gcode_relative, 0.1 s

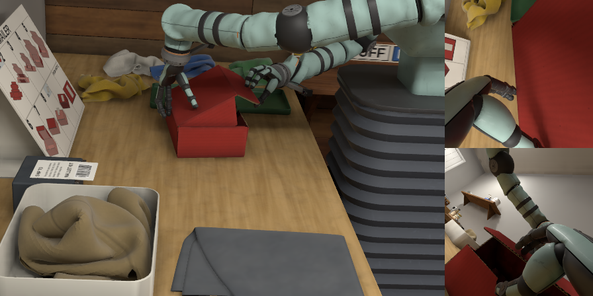R 367 -75 106, 53 66 -53, 33 41 85, 55, tips 12 6 104, 18 73 105, 4 74 105. L 546 10 91, -33 33 -88, -62 62 47, 81, tips 13 10 103, 18 -90 104, 3 -90 105. Base. Camera 569 1490 645, -8 -91 -40, -100 5 7

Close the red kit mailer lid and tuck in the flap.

T1 G91 G1 X3.3 Y0.8 Z-3.7 A0.4 B-0.1 C0.3 S54.7
T2 G91 G1 X-0.3 Y-0.2 Z-0.3 A0.2 B0.1 C0.0 S80.6
